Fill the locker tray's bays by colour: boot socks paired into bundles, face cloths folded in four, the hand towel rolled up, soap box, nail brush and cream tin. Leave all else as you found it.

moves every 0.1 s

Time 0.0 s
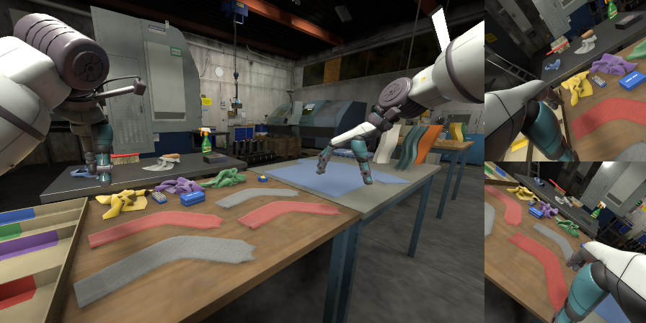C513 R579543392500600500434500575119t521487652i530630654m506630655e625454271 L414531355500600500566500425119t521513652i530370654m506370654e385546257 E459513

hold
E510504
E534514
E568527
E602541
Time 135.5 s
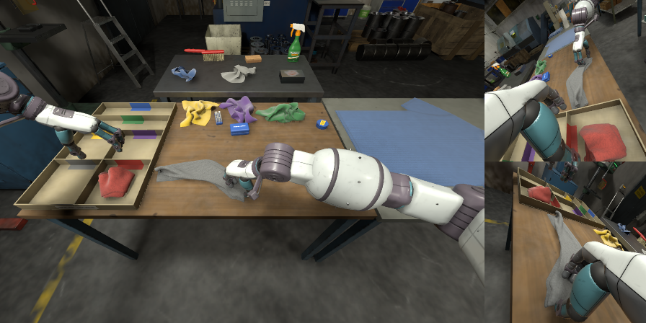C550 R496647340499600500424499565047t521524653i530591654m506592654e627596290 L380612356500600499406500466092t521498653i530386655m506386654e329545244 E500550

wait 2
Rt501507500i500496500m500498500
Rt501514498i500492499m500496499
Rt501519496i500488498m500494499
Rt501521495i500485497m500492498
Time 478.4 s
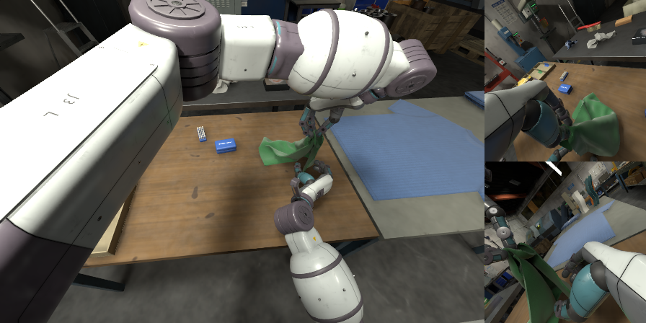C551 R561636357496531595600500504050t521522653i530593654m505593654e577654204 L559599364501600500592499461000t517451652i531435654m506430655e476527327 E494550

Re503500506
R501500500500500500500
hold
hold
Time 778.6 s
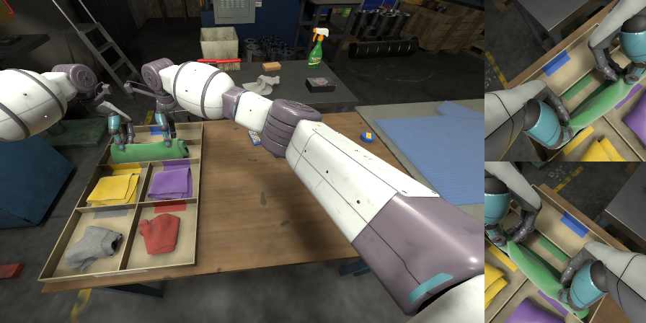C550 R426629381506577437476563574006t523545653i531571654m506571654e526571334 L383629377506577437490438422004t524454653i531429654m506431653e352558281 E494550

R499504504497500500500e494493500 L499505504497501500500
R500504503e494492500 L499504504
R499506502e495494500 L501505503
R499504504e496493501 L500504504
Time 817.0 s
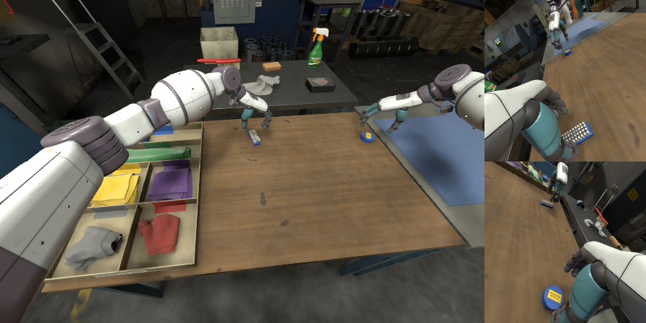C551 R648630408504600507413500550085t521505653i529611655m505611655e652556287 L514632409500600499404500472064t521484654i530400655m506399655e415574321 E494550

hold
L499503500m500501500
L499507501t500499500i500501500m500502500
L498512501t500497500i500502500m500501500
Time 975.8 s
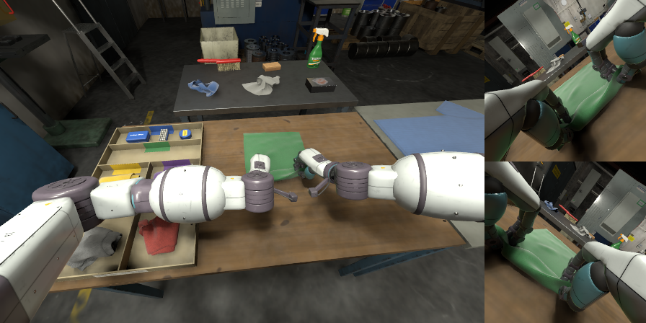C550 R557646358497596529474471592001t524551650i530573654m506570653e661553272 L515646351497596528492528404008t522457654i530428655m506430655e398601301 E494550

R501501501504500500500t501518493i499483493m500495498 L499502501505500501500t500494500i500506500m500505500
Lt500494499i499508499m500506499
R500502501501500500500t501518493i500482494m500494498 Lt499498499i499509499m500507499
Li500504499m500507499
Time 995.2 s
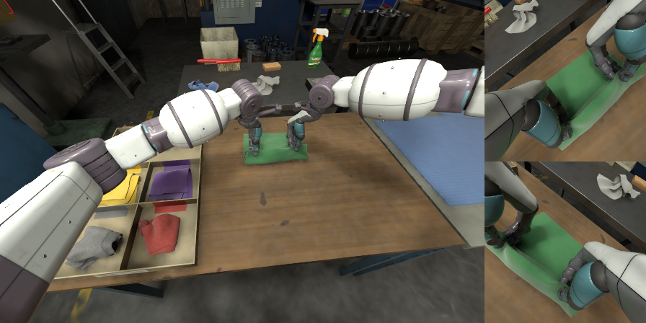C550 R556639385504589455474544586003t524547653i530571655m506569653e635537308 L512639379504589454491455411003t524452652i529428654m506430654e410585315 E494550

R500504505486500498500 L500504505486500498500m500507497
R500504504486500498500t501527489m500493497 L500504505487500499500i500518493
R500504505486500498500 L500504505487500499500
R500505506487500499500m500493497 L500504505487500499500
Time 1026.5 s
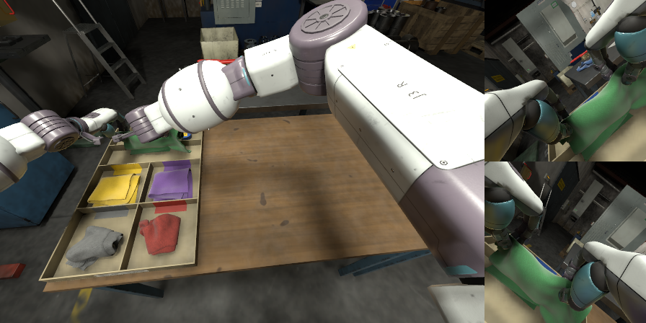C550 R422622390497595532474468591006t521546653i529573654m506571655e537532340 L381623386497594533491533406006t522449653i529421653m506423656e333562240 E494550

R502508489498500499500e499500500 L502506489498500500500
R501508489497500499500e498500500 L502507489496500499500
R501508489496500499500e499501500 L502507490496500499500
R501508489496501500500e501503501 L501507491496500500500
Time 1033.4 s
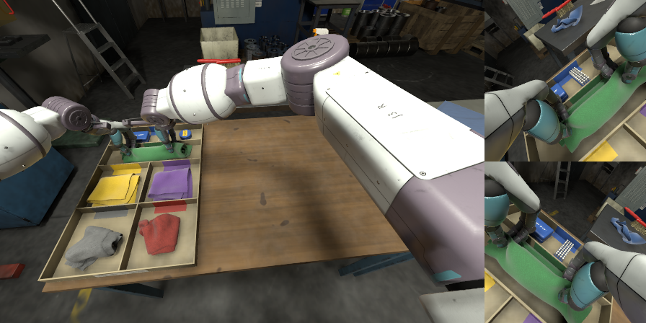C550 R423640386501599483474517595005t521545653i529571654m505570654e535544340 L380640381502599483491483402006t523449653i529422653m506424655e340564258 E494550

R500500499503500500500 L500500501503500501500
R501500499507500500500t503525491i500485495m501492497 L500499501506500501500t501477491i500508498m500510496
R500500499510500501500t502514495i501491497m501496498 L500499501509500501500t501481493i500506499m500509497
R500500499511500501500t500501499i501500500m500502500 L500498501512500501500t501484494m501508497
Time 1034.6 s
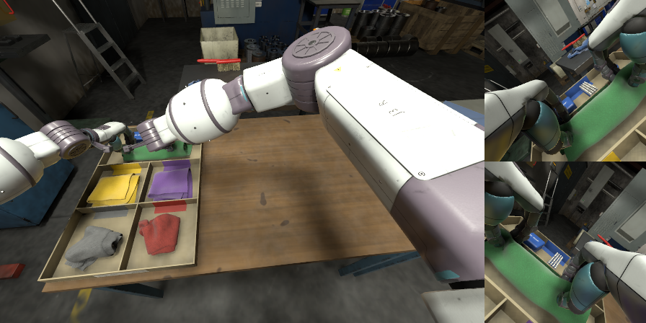C550 R423638388498597524474476594020t521537654i530578655m506577655e536541340 L380638385498597524492524403020t521463653i530424654m506423654e335566244 E494550

R500500504509500500500t500498499m500500499e499509499 L500499505508500501500t500503500i500497500m500498500
R500500505509500501500t500496499i500503500m500503500e499507499 L500499505508500501500t500506499i500495500m500496500
R499499504508500501500t500494500i500504500m500505500e500510499 L500498505509500501500t501502500i500496500m500496500
R500502504508500501500e501513500 L500501503508500501500i500496500m500496500
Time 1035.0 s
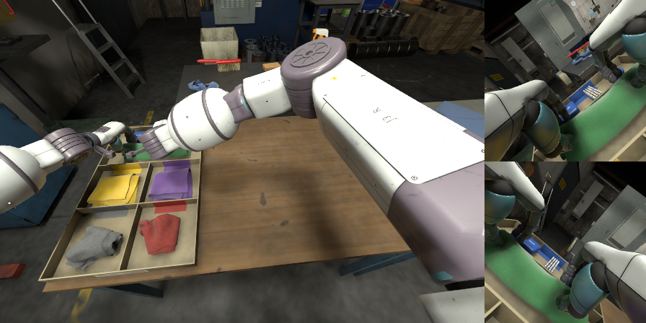C550 R423638391497594535474466590029t521532653i530581655m506581655e535545340 L380638388496594535491534406030t521468653i530418654m506418654e335568242 E494550

R500500505507500501500t500494500i500504500m500504500 L500500504507500501500t501500501i500497501m500497501
R500501505505500500500t500495500i500503500m500503500 L499500505505500500500t501502500i500497500m500497500
R499501505503500500500i500503500m500503500 L500500506503500500500t500502500m500498500
R499502505t500497500i500503500m500503500 L500501505502500500500t500503500i500497500m500497500
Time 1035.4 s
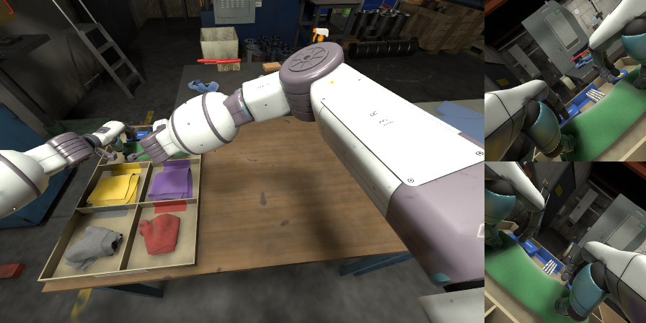C550 R422638393496591541474460588038t521527653i530585655m505585655e535547340 L380637390496591540491540409035t521470653i530415654m506415654e336571241 E494550

R499501505501500500500 L499501505m500498500
R499500506t500498501i500502500m500502500 L498501506t500503500i500497500m500498500
R499500506501500500500e501507499 L498501507501500500500
R500501506i500501500m500502500e503510499 L499501506m500498500
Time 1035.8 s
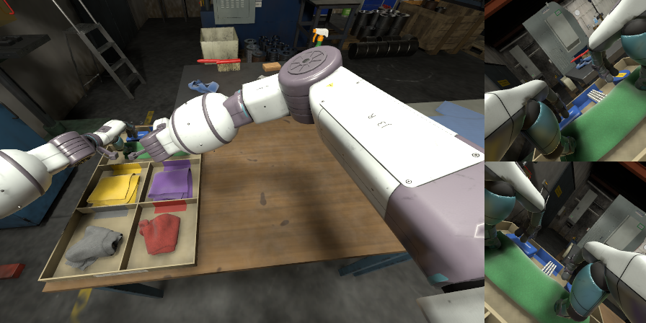C550 R422638395497591542474459587043t521524653i530588655m505588655e535549340 L380637392496591541491541409042t522474653i530412655m506412654e337573242 E494550

R500501505501500500500i500501500 L499501505m500499500
R500502504t500502500 L500501503
Lt500498500
Rt500503500 Lt500497500
Rt500503500 Lt500496500
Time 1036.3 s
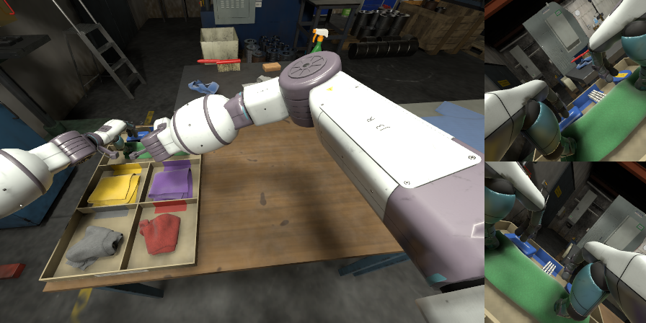C550 R422638396497591542474458587043t522525654i530589655m505589655e535551339 L380637393496591541491541409044t522476653i530412655m506411654e337573243 E494550

Rt499504500 Lt500495500
Rt499503499
Rt499503499 Lt500495500
R500501501
Lt499495499
R500500501 L500501502t499495499
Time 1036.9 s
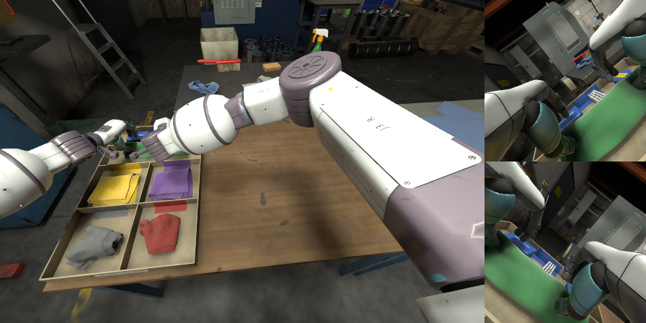C550 R422638396497591542474458587041t521527653i530589655m505589655e535551340 L380637393496591541491541409042t521474654i530412655m506411654e337573243 E494550

R500499502 L500500502t499495499
R500497502499500500500 L500499502499500500500i500499500m500499500
R500495502498500500500 L500497502
R500492502497500500500t499500500i500501500 L501494502498500500500t500497500
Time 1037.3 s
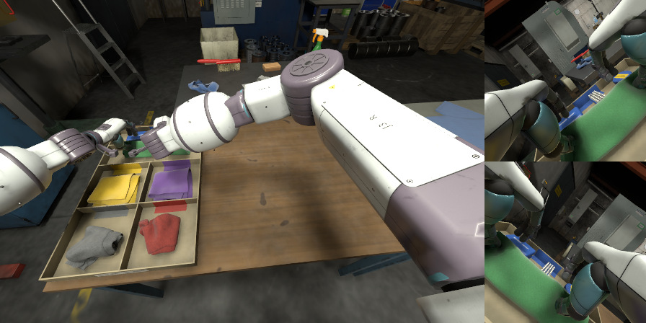C550 R422636397497591541474460588040t521528653i530589655m505589655e536550339 L380636393496591540491540409039t521471653i530411655m506411654e337572243 E494550

R500490501497500500500 L501493501498500500500t500499500
R500487500497500500500 L501489500498500500500
R500486500t501500501e503488502 L501489498498500500500i500501500m500501500
R500485500496500500500t501497501i500502500m500503500e503486502 L500486499496500500500t500505500i500498500m500498500e497486504
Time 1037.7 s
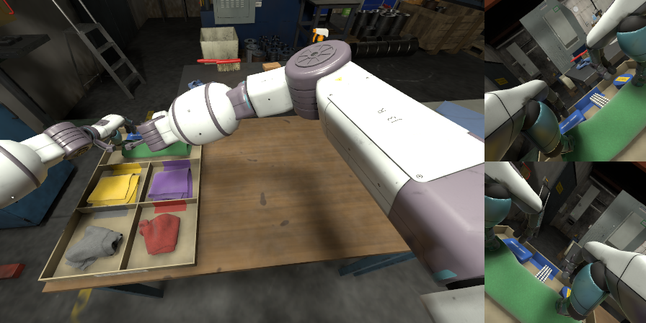C550 R422631397497593538474463589041t521527653i530590655m505589655e537546340 L380632393496593537491537408039t521470653i530411655m506411654e336569244 E494550

R499485500492500500500t501500500i500499500m501500500e503485501 L499485500492500499500t500502500i500501500m500501500
R500481501489500499500t500497500i500503500m500503500 L498479501489500499500t500505500i500497500m500497500
R501481499487500499500t500501500i500500499m500499500 L500480499487500498500t501501500i500499500m501500500
R501480497486500499500t500497500i500503500m500502500 L501479498487500498500t501504500i500496500m500497500
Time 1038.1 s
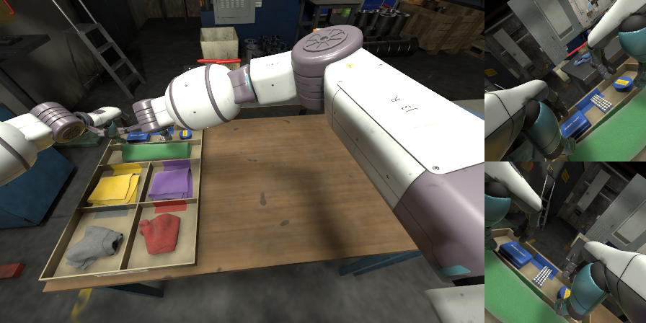C551 R422625396498597523474478594044t521526654i530591654m506591655e539540340 L380625392498597523492523403045t521475653i530409655m506409654e336562248 E494550

R500479497486500499500t500499500i500501500 L501479497486500499500t500501500i500499500
R500479496486500498500t500496500i500503501m500503500e501484500 L501480494486500499500t500504500i500497500m500497500
R500481493486500498500t500499500i500501500m500501500e500485500 L502482492486500499500t500501500i500499500m500499500
R500481491486500499500t500497500i500502500m500502500e501488500 L502482490485500498500t500503500i500497500m500497500
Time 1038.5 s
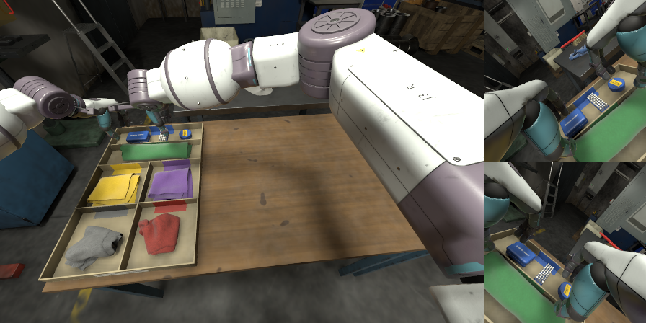C551 R423616392500600504474496596050t521523654i530593655m506593655e540534340 L381617388499600505492505400051t521477653i530406655m506406655e336557252 E494550

R501481489486500499500t500501500i500500499m500501500 L502482488485500498500t500501500i500499500m500499500
R502483489487500499500t500497500i500502500m500502500 L500483488487500499500t500503500i500497500m500497500
R502488490490500499500t500494500i500505500m500505500 L500488489490500499500t500506500i500494500m500494500
R501493493494500499500t500491500i500509501m500508500 L499492493494500500500t500509500i500492500m500492500
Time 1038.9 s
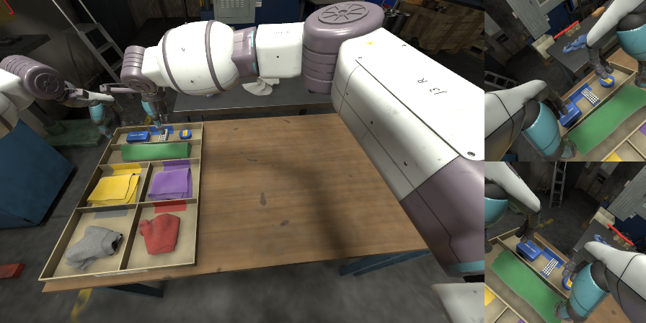C551 R423610388501599488474512596058t521519654i530597655m506597655e541532340 L381611383501599489492489401061t521482653i530401655m506401655e337554256 E494550

Rt500492500i500507500m500507500 L499497497497500500500
Ri500504500
hold
hold
hold
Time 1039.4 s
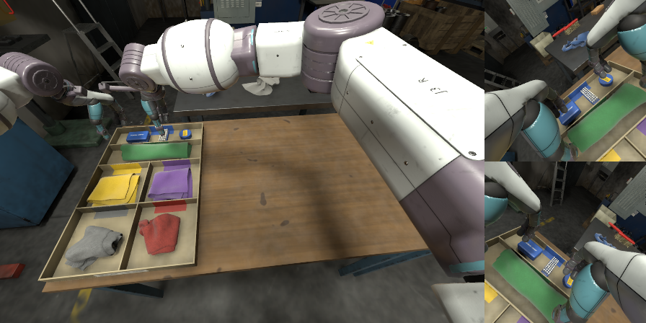C551 R423610387501599487474513596069t521513654i530603655m506603655e541532340 L381611383501599487492487401070t521487653i530397655m506397655e337554256 E494550

hold
R499500499
R499499499
hold
hold
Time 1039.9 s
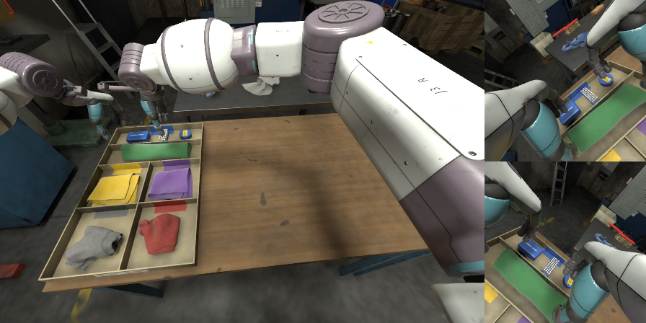C551 R423610387501599487474513596069t521513654i530603655m506603655e541532340 L381611383501599487492487401070t521487653i530397655m506397655e338554256 E494550

hold
R507498497t500499500i500502500m500502500 L498499494499499500500t500501500i500499500m500499500
R516494494 L496497486498499500500
R529487491t500496500i500504500m500504500e531487501 L494493476497498500500t500504500i500496500m500496500
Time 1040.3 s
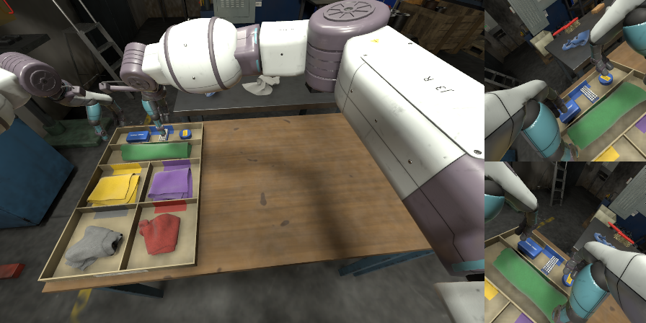C551 R426609386501599487474513596071t521512654i530604655m506604655e544531340 L380611380501599486492486401071t521488653i530396655m506396655e337553254 E494550

R537482488t500498500i500501500m500502500e539483500 L494490470496498500500t500501500i500499500m500499500
R542481487499501500500t500496500i500504500m500504500e543483499 L494489468496498500500t500504500i500496500m500496500
R542485487i500502500m500502500e542487498 L494491469496498500500t500501500i500499500m500499500e492491478
R541486489t500495500i500505500m500505500e541488496 L494493471495497500500t500504500i500496500m500495500e493490479
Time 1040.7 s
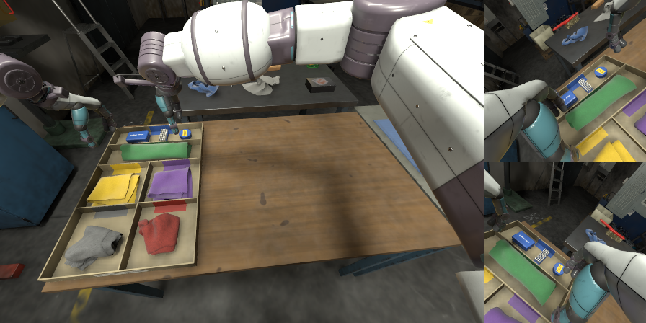C550 R441602381501599487475513596079t521508654i530608655m506608655e560524340 L377606368501598481495481402078t521491653i530393655m506393655e333550246 E494550

R540487490499501499500t501497500i500502500m500502500e540489494 L494493471495497499500t500501500i500499500m500499500
R541491489t500495500i500505500m500505500e540492493 L495497470495498499500t500504500i500496500m500496500
R541494488499501499500t500497500i500503500m500503500e540494492 L494498470495498500500t500502500i500499500m500499500
R541495487t500495500i500505500m500506500e540495491 L494498471495498500500t500505500i500496500m500496500
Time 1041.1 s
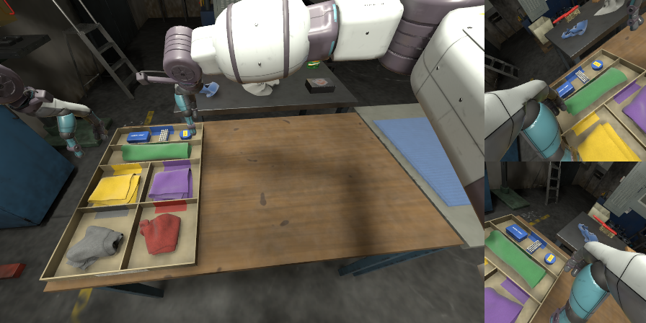C550 R458599377501599487476513596089t521503654i530613655m506613655e577522338 L375606356502597476499476403084t521494653i530390655m506390655e331547237 E494550

R542497487499501500500m500503500e539496490 L493497473496498500500t500502500i500499500m500499500
R542499488t500495500i500505500m500505500e540497488 L493498474496498500500t500504500i500496500m500496500
R542498489499501499500m500503500 L494499474496498500500t500501500i500498500m500498500
R541498489499501499500t500495500i500505500m500505500 L495499475496498500500t500504500i500495500m500495500
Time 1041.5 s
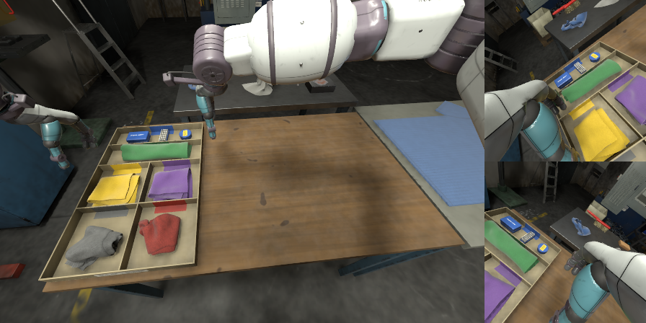C551 R475597371500599487477513596100t521498654i530618655m506618655e594520332 L372604345503596471502471404091t521498653i530386655m506386655e329544228 E494550

R541503487t500497500 L496504474496499500500t500502500i500498500m500498500
R542501488499501499500t500496500i500504500m500504500e540499482 L495503475497499500500t501505500i500496500m500496500
R543499488m500503500e539496480 L495503475497498500500t501502500i500498500m500498500
R542499487t500497500i500503500m500503500e538498479 L496503475497498500500t500504500i500495500m500495500
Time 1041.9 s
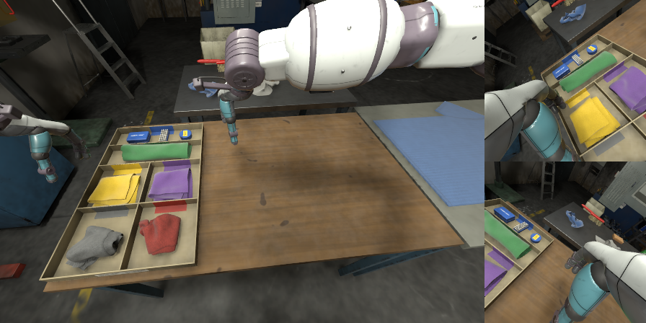C551 R492598366501599486478513597110t521493654i530623655m505623655e610520325 L370605334503594467504467406100t521502653i530382655m505382655e328542220 E494550

R541500486499501500500t501497500i500503500m500503500e537502478 L496504475496499500500t500501500i500498500m500498500
R541499488m500503500e536501476 L496502476496499501500t500504500i500496500m500495500
R542500488500501499500t500497499i500502499m500503499 L495503477496498500500t500502500i499499500m500498500
R543499488500501499500m500503499 L495504477497498500500t500505500i499496500m500495500
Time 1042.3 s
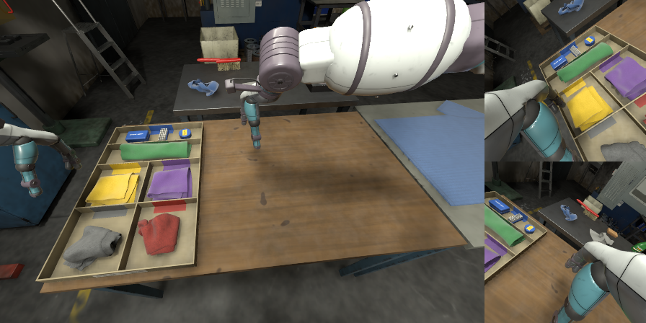C551 R508596360501599486479513597115t522490653i530625655m505626655e625519315 L369605323503593463506463407108t521506653i530378655m505378655e327540212 E494550

R543499488 L495506477497499500500t500502500i500499500m500498500
R544499489499501500500t500498499i500506498m500502500e535503467 L497508478497499501500t500504500i500496500m500496500
R543500490t501500500i500505498m500500501e533502466 L498508481497498500500t500502500i500498500
R536501492500501499500t500498500i500506498m500502501 L499507485497498500500t500505499i500495499m500495500
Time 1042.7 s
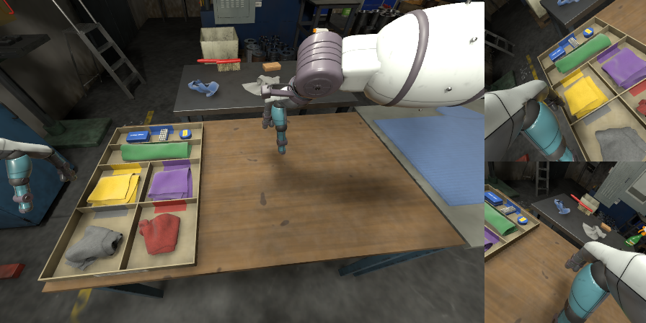C550 R526596356500599487481513597118t521488652i530624655m505629654e640522302 L367609315504592460508460409117t521511653i530373654m505374655e328538206 E494550

R526504492499501499500 L499507488
R513501496i500506498 L499503494
hold
hold
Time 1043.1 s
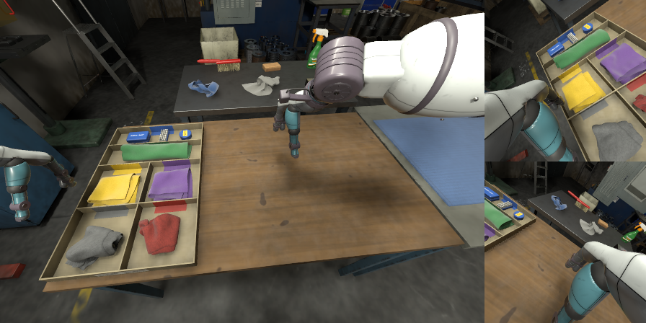C550 R533597354501599486482514597119t521486652i530626655m505630655e646524296 L367611312504591458509458410119t521514652i530371654m505370655e328537204 E494550

hold
hold
L499493500
L497485501502500500500
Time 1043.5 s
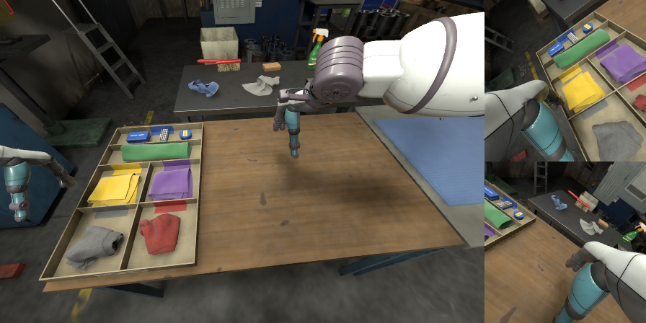C551 R533598354501599486482514597119t521486652i530627655m505630655e645524296 L367610312504591458509458410119t521514652i530371654m505370655e328537204 E494550

L494476502504500501500
L492471502505500501500
L492467501505501501500
L492467501505501500500e501498488
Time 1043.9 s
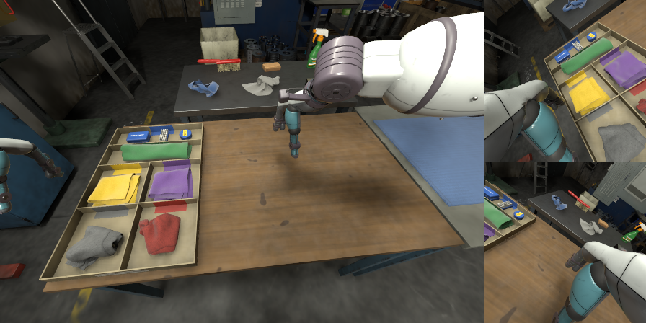C550 R533597354501599486482514597119t521486652i530627654m505630655e645524296 L364599313503593464509464407119t521514652i530371654m505370655e328535199 E494550

L493473501504500500500
L494481501503500500500
L497489501
hold
